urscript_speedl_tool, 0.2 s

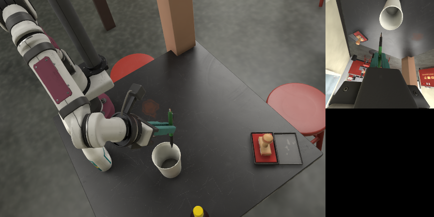R -78 567 315, 46 79 41, -77 12 63, 9. Camera 1564, -13 83 55, 99 16 0

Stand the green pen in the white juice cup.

speedl(in_tool([0.085, 0.038, 0.035, 0.03, -0.24, 0.41]), a=5)
rq_move(255)
